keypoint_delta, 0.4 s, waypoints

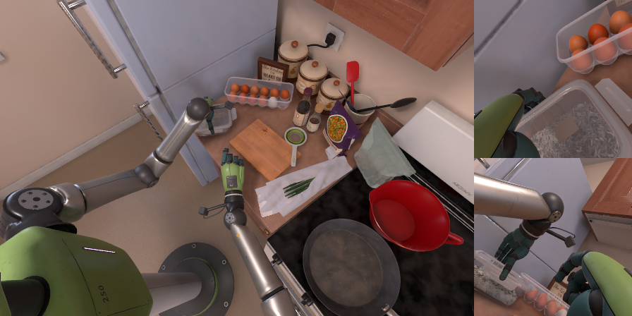R -88 736 365, -5 56 83, -3 -83 56, 41, tips 15 8 117, 15 85 118, 6 44 74, -10 40 66, -22 39 60. L -168 775 585, 0 100 0, 11 0 -99, 96, tips 15 27 114, 21 -121 114, 4 -120 116, -13 -120 113, -28 -114 95. Camera 830, -7 89 45, 100 8 0

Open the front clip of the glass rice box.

R500500500501504498501497503t500500500i500500500m500500499r500500500l501500501 L500500500502500500498500499t502496502i499501501m500501500r501505502l500500500
